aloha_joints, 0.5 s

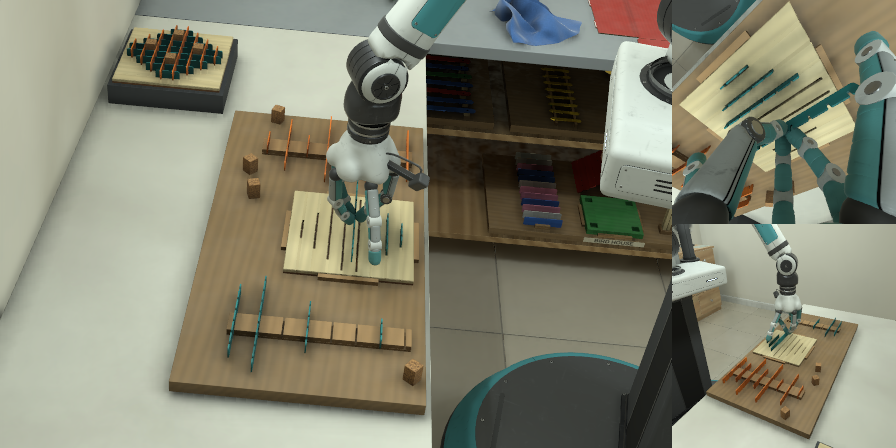R joints -27 35 113 -5 31 20, 501 212 91, 4 -3 -100, 98 19 3, 2, tips 0 -8 146, 99 -33 139, 7 7 147, -6 7 147, -100 -33 140. Torso joints 710. Camera 292 1443 1068, 15 -77 -63, -97 -25 7
[-0.468, 0.607, 1.974, -0.079, 0.536, 0.344, 0.01, 0.000, -0.008, 0.146, 0.099, -0.033, 0.139, 0.007, 0.007, 0.147, -0.006, 0.007, 0.147, -0.100, -0.033, 0.140, 0.710]

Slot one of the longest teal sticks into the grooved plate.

[-0.435, 0.620, 2.016, -0.113, 0.478, 0.341, 0.00, 0.000, -0.005, 0.144, 0.100, -0.033, 0.140, 0.003, 0.003, 0.145, -0.002, 0.003, 0.145, -0.100, -0.033, 0.139, 0.710]
